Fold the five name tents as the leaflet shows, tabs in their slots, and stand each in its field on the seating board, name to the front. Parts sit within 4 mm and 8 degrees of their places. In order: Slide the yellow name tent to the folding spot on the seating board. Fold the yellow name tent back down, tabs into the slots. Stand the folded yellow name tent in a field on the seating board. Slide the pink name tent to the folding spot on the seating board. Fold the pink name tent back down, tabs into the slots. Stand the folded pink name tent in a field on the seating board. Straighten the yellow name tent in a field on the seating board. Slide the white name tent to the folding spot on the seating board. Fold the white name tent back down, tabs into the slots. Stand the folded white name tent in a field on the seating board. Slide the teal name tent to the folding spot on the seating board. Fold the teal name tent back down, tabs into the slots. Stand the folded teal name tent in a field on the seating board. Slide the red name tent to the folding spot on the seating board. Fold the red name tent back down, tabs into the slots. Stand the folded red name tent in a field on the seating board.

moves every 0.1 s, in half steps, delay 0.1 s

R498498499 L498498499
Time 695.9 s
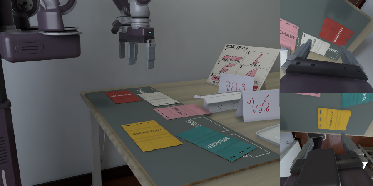C516 R501539470500600500561500421094e471419461 L486546564500600500439500579094e441438548

B501499495
B505496481
B510493464
B513490449
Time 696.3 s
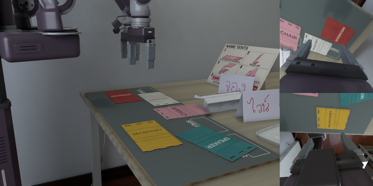C516 R502538466500600500558500418094e472419459 L491545561500600500442500582094e444438547

B515488440
B516487436
B516487437
B514489446
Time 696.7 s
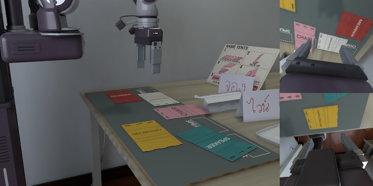C516 R507539447500600500542500409094e475419447 L513546543500600500458500591094e462438538

B511492460
B506496477
hold
hold
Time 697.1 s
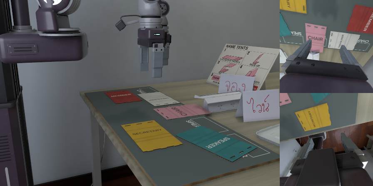C516 R508539436500600500533500406094e476419437 L524546530500600500467500594094e475438529

hold
hold
hold
hold
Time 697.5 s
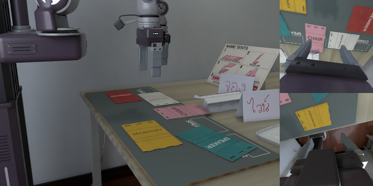C516 R508539437500600500533500406094e477419437 L523546531500600500467500594094e475438529

R497498501
hold
hold
hold
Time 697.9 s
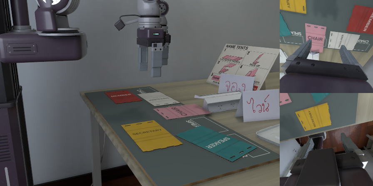C516 R508539437500600500533500406094e477419437 L523546531500600500467500594094e475438529

R498504499 L498504499
R498516499e502518501 L498516499e500518500
R497532501e500534500 L497532501e500534500
R497544501e502546501 L497544501e502546501
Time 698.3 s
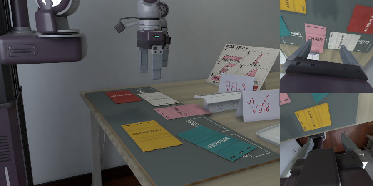C516 R508542436500600500533500406094e477421437 L523549531500600500467500594094e475440529

R497550501e508550501 L497550501e504550501
R497548501e506548500 L497548501e502548501
R498542499e500544500 L498542499e502544501
R498534499e496540501 L498534499e498540499
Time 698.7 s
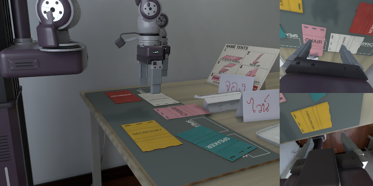C516 R508552437500600500533500406094e478431437 L523559531500600500467500594094e475450529

R497520501e489530501 L497522501e496530501
R497506501
hold
hold
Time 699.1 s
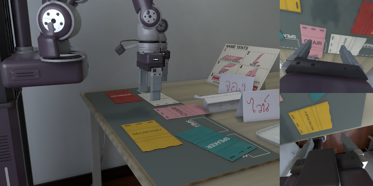C516 R508556437500600500533500406094e476437437 L523563531500600500467500594094e474455529

hold
hold
R498502506500496500500 L496500505500504500500
R497506509500490500500 L494504511500510500500
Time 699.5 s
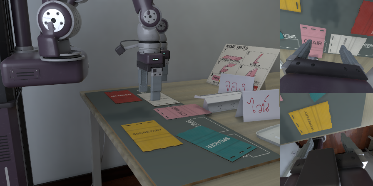C516 R508556437500600500533500406094e476437437 L523563531500600500467500594094e475456529

R497510514500484500500 L490510516500516500500
R496514518500478500500 L488514521500522500500
R496520524501472498500 L484516528500528500500
R495524528501468498500 L480518533500532500500
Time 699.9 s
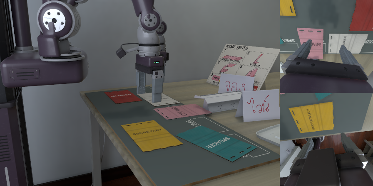C516 R508559440499600500546500411094e478438439 L521566535500600500480500598094e475456531

R494522530500466500500 L479516535501534498500
R495520528500466500500 L480514533500534500500
R495520528500466500500 L482516534500534500500
R492522529500466500500 L482520534500534500500
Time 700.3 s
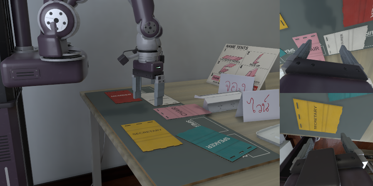C516 R507564446500600500567500426094e482441443 L517570542500600500506500600094e475457536

R492522529503466499500 L482520534500534500500
R494520530503468499500 L480518533500534500500
R495520528500468500500 L480518533501534498500
R495520528500466500500 L479518535503534499500
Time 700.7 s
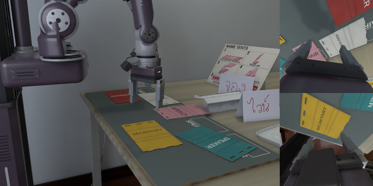C516 R506569452500600500583500444094e485445447 L514574549500600499531501595094e475459541

R495520528500466500500 L481518538502534501500
R493520527503466499500 L481520536500534500500
R492524529503466499500 L481520536500534500500
R491524531500466500500 L481518536500534500500
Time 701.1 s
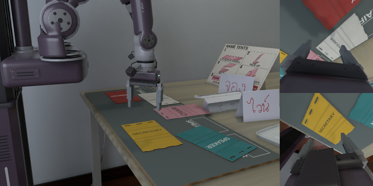C516 R505574458500600500595500468094e488449452 L510579557500600499555501584094e474462546

R493522532500466500500 L483516536500534500500
R498520531501466498500 L483516536503534499500
R497522528501468498500 L484516535503534499500
R497522528502468501500 L482516534500534500500
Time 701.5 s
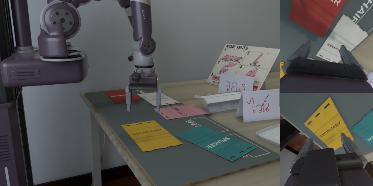C516 R504580465500600499600500492094e490454458 L507583565500600500574500567094e474465552

R495522528502466501500 L482520534500534500500
R495522526500466500500 L480524533502532501500
R495522526500466500500 L482530528502528501500
R495524526501468498500 L487534519501522498500
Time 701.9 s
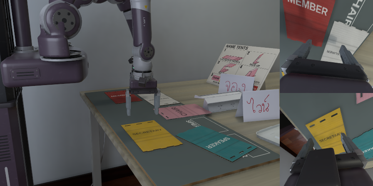C516 R504585471499600499598501518094e491458464 L503588573499600500588501547094e473468557

R494532523503472499500 L492536512501514498500
R492540518502478501500e502540520 L496530505e506518506
R495538513500488500500 L497516501
R497528508501494498500 L498504499500500500500
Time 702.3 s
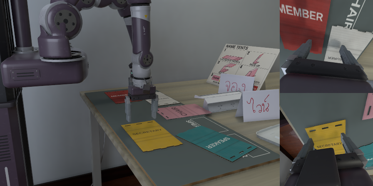C516 R503593476499600500593501536094e492465469 L502595575500600500592500539094e474474561

R499514502
hold
hold
hold
hold
